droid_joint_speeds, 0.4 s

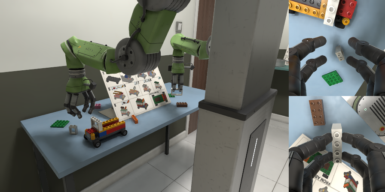R joints 21 -40 46 91 40 -119 -115, 317 -294 127, 0 -1 -100, -69 72 -1, 10, tips 19 -12 146, 18 13 146, -18 13 146, -18 -12 146. L joints 8 -23 37 83 42 -121 -42, 398 239 114, -1 -1 -100, -24 97 -1, 34, tips 18 25 147, 18 -25 147, -18 -25 146, -18 25 146. Torso joints 834. Base. Camera -284 539 413, 69 -66 -31, -69 -72 0

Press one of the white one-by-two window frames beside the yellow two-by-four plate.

[0.00, 0.00, 0.00, 0.00, 0.00, 0.00, 0.00, 1.00, 0.000, 0.000, 0.000, 0.000, 0.000, 0.000, 0.000, 0.000, 0.000, 0.000, 0.000, 0.000, 0.06, 0.30, -0.09, -0.35, -0.12, 0.20, 0.44, 0.73, 0.000, 0.000, 0.000, 0.000, 0.000, 0.000, 0.000, 0.000, 0.000, 0.000, 0.000, 0.000, 0.000, 0.000, 0.000, 0.000]
